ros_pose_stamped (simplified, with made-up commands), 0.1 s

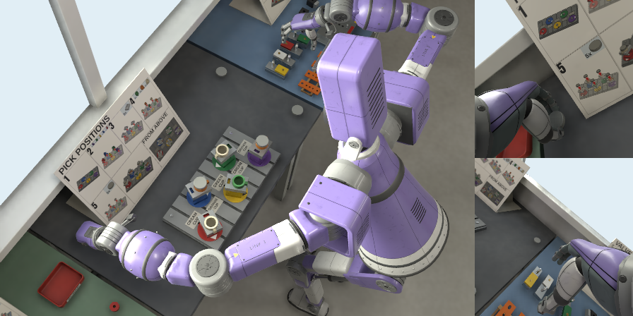R 441 -389 184, 0 1 -100, 98 18 0, 84, tips 15 -3 124, 24 96 125, 7 96 125, -10 40 66. L 628 484 55, 0 1 -100, -100 -7 0, 32, tips 15 -22 124, 24 -68 125, 6 -70 125, -10 -40 58. Base. Camera 32 742 1623, 22 -40 -89, -85 -52 2
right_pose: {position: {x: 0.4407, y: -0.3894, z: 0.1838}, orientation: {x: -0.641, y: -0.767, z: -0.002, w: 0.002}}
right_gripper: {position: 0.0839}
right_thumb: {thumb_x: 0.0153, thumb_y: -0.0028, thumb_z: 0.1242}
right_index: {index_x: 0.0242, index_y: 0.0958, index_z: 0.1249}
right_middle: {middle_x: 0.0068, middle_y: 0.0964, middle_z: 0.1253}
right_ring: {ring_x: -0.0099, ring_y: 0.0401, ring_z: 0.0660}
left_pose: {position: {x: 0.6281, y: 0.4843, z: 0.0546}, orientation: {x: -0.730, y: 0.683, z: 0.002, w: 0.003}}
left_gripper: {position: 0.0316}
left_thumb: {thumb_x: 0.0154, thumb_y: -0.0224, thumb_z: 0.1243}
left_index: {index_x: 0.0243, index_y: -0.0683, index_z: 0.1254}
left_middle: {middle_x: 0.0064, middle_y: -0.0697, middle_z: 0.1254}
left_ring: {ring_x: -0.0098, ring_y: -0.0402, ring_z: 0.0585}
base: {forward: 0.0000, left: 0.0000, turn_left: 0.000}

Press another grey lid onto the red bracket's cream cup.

right_pose: {position: {x: 0.4402, y: -0.3893, z: 0.1842}, orientation: {x: -0.641, y: -0.767, z: -0.002, w: 0.002}}
right_thumb: {thumb_x: 0.0154, thumb_y: -0.0036, thumb_z: 0.1242}
right_middle: {middle_x: 0.0068, middle_y: 0.0963, middle_z: 0.1253}
right_ring: {ring_x: -0.0099, ring_y: 0.0401, ring_z: 0.0661}
left_pose: {position: {x: 0.5808, y: 0.4797, z: 0.0769}, orientation: {x: -0.675, y: 0.738, z: 0.000, w: 0.001}}
left_gripper: {position: 0.0171}
left_thumb: {thumb_x: 0.0184, thumb_y: -0.0565, thumb_z: 0.1123}
left_index: {index_x: 0.0217, index_y: -0.0517, index_z: 0.1204}
left_middle: {middle_x: 0.0058, middle_y: -0.0522, middle_z: 0.1190}
left_ring: {ring_x: -0.0098, ring_y: -0.0406, ring_z: 0.0574}
